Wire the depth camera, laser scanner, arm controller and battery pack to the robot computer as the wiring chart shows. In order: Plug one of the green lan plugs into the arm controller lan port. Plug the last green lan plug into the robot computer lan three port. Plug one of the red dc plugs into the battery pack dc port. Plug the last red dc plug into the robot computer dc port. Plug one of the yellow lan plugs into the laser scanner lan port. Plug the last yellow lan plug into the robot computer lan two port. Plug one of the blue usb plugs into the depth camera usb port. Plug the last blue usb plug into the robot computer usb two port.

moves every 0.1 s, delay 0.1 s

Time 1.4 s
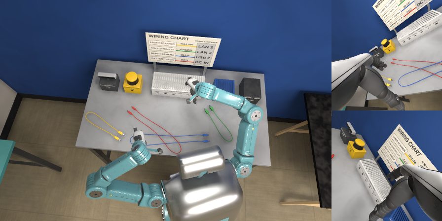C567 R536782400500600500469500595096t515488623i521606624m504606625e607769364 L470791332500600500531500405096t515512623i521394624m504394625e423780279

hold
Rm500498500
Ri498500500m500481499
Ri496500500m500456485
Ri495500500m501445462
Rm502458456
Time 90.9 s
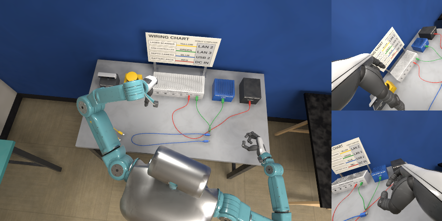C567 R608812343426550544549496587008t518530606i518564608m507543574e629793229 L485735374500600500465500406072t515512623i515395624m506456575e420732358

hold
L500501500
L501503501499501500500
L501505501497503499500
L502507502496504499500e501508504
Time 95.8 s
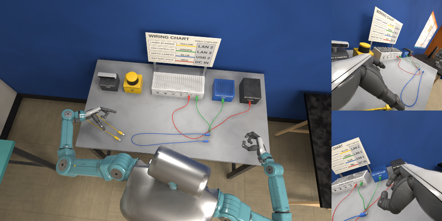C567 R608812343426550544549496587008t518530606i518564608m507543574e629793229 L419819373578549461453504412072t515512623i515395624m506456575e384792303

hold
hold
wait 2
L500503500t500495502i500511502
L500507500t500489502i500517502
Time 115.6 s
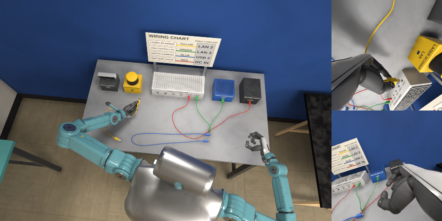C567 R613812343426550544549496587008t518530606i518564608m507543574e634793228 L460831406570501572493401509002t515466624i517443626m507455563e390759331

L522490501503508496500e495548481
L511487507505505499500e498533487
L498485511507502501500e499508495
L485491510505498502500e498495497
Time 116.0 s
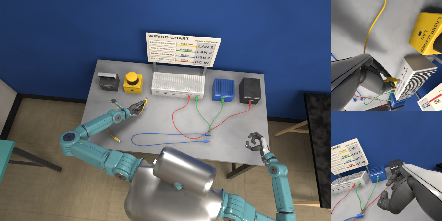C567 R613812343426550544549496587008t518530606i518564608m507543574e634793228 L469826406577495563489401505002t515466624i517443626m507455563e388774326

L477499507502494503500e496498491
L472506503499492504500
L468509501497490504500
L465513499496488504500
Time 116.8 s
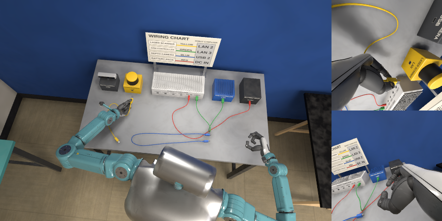C567 R613812343426550544549496587008t518530606i518564608m507543574e634793228 L445832408562505578498400508002t515466624i517443626m507455563e386781312

L497527520e509513519
L500528523e512518521
L501522523e514523517
L502516520e514523513
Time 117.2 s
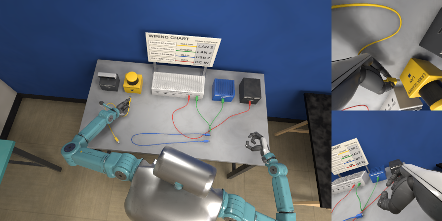C567 R613812343426550544549496587008t518530606i518564608m507543574e634793228 L443842416559507581498400510002t515466624i517443626m507455563e389787318

L502509517
L502504513
L501502509
L501500506
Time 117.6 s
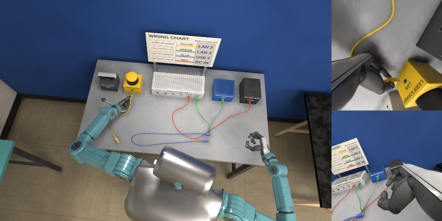C567 R613812343426550544549496587008t518530606i518564608m507543574e634793228 L444847423559507581498401510002t515466624i517443626m507455563e394795322

L500500503
L500500501
hold
hold
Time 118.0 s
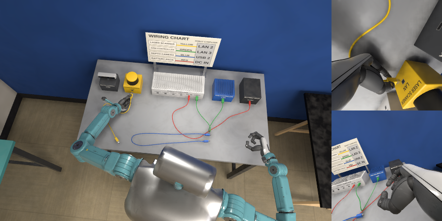C567 R613812343426550544549496587008t518530606i518564608m507543574e634793228 L444847425559507581499401510002t515466624i517443626m507455563e395796323

L500500504499500499500
L501500507497500499500
L501500507
L501499505
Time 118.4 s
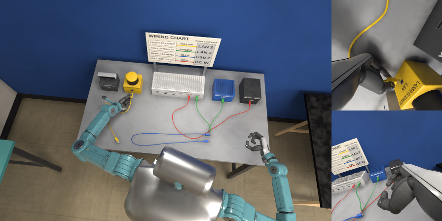C567 R613812343426550544549496587008t518530606i518564608m507543574e634793228 L444847427559509580498401512002t515466624i517443626m507455563e396797324

L501500504
L500500504
L499500503498501498500
L500499503496501497500
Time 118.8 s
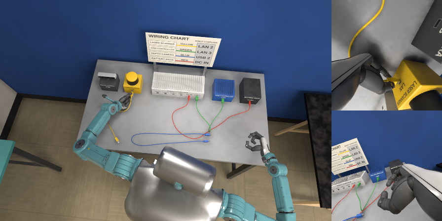C567 R613812343426550544549496587008t518530606i518564608m507543574e634793228 L444847428559509580497401513002t515466624i517443626m507455563e397798326

L501498502497497499500
L503499501499494503500
L503501502504495506500
L502503503509498507500
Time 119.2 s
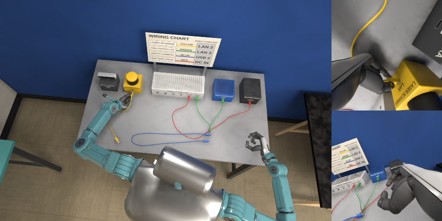C567 R613812343426550544549496587008t518530606i518564608m507543574e634793228 L445847429555512583498401516002t515466624i517443626m507455563e398797327

L499503503508504501500e503510495
L497502504504508495500
L496501505498508492500
L497498505494507492500
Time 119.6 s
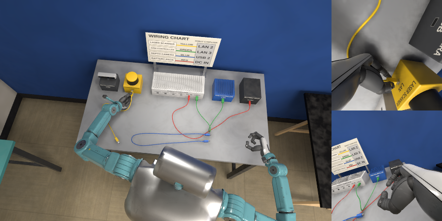C567 R613812343426550544549496587008t518530606i518564608m507543574e634793228 L444848430560505580498400508002t514466624i517443626m507455563e398800326

L500495504492503498500
L502494504493498505500
L503497503499495505500
L502500502505496502500
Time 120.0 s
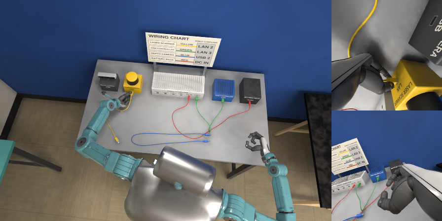C567 R613812343426550544549496587008t518530606i518564608m507543574e634793228 L444847430561513578498402518002t514466624i517443626m507455563e399799329

L502501502505498500500
hold
hold
hold
L502500503502497499500t504478492i503523490m500500501
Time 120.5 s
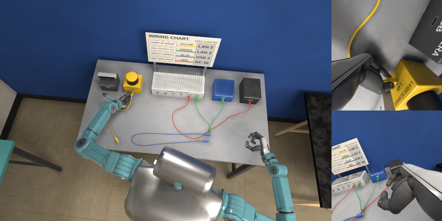C567 R613812343426550544549496587008t518530606i518564608m507543574e634793228 L444847430559509580498401513002t514466624i517443626m507455563e399799328

L503501503504495497500t506467485i506533482
L501501505505499495500t506466484i506534481e504506498
L499501507503505494500e507509501
L498498508500508498500t507467484i507534481m500500499e506503508
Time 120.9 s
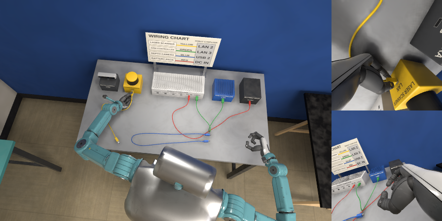C567 R613812343426550544549496587008t518530606i518564608m507543574e634793228 L445848431557504582494401509001t513465624i516443626m507455563e399800327

L498495508496507505500e503494515
L500493509494503509500e500485515
L503492508493497509500e499484514
L505494508497492503500
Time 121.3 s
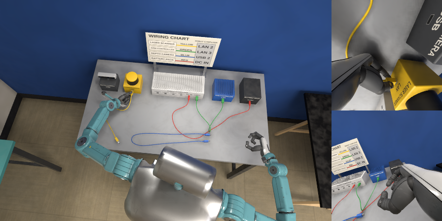C567 R612812343426550544549496587008t518530606i518564608m507543574e634793228 L444847431563511577499401515000t513464624i516443626m507455563e399798330

L506497508501490495500
L505499509506493490500t506469485
L503501508509497490500
L501500509510503497500
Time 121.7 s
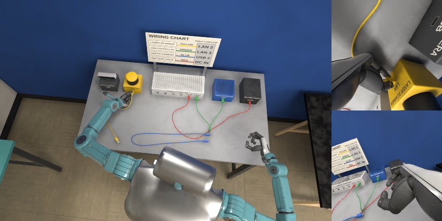C567 R613812343426550544549496587008t518530606i518564608m507543574e634793228 L445847432555510583494401516000t513464623i516442626m507455563e399797330

L500498510507507504500
L501496510501505505500
L502494508496500502500
L502496505
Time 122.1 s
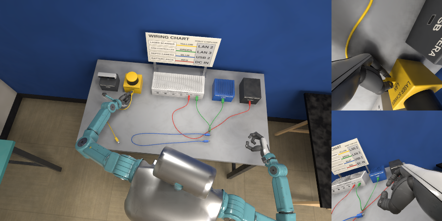C567 R613812343426550544549496587008t518530606i518564608m507543574e634793228 L444847432560505580496401510000t512464623i516442626m507455563e400799329

L502497502499499500500
L502498502
hold
hold
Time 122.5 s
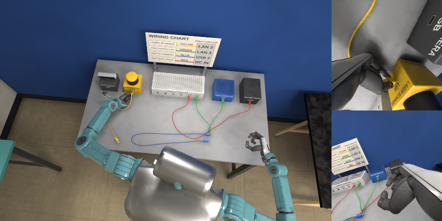C567 R613812343426550544549496587008t518530606i518564608m507543574e634793228 L444847432559509580496401514000t513464623i516443626m507455563e399797330

L501499500
L501500498
L501500498
hold
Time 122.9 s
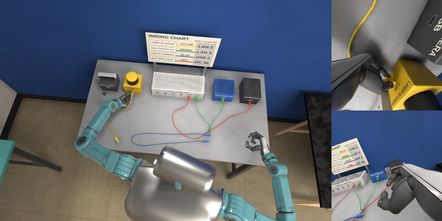C567 R613812343426550544549496587008t518530606i518564608m507543574e634793228 L444847432559509580496401513001t513464624i516443626m507455563e399797330

hold
Lt502483494i503519493
L501499500t499500500i500501500
L500500500t500501500i500499500
L500500499t500502500i500499500
L497500495i500499499
L493499491t500502499i499498499
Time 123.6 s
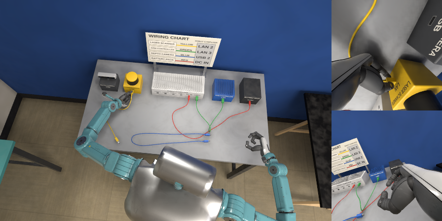C567 R613812343426550544549496587008t518530606i518564608m507543574e634793228 L444847432559508580496401513004t513467624i516440627m507455563e399797329

L489498486500502501500t501508500i499491499m500501504
L487497484501506504500i499490499
L489495488503514509500t502505501i500494500m500501508
L492493493504523515500i500499500m500500505
